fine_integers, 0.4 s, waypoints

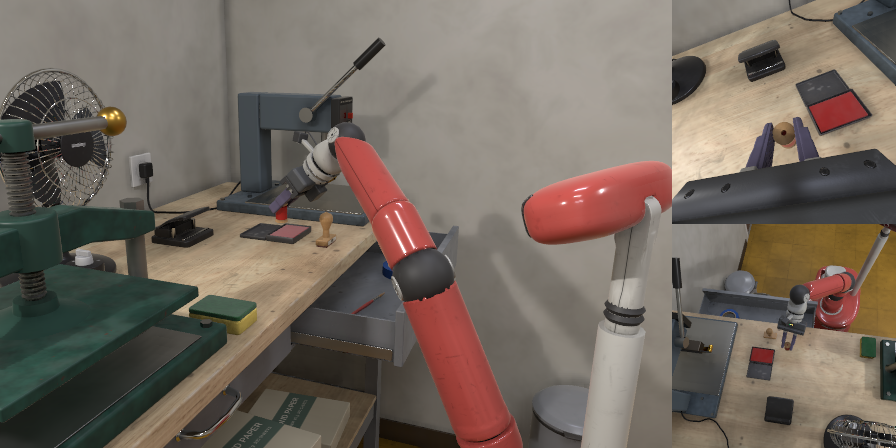R 593 -251 262, 72 -11 -68, -16 -99 0, 26. Camera 40 880 578, 34 -90 -27, -94 -35 1
59255,-25118,26150,28166,-2252,12293,2635

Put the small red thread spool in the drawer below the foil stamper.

47680,-29570,25162,28041,-2531,12161,48
